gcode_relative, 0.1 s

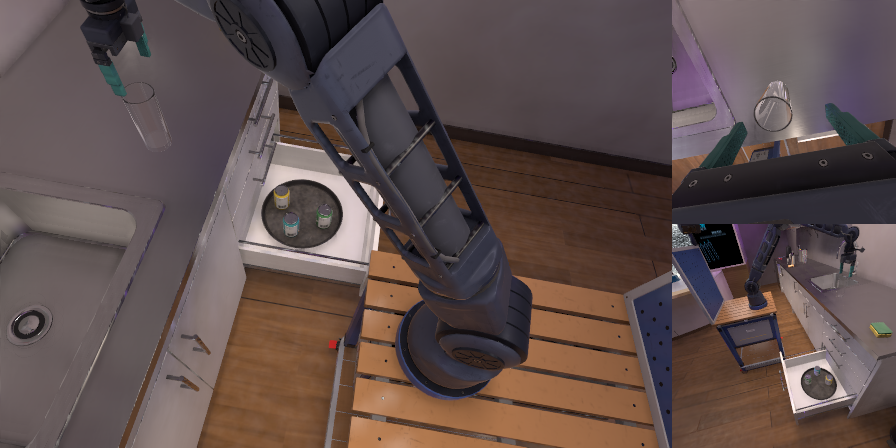R 854 -444 915, 0 0 -100, 0 -100 0, 110. Camera 402 158 1469, 0 -51 -86, -98 -15 9

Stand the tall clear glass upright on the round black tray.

G91 G1 X-1.1 Y4.2 Z-5.0
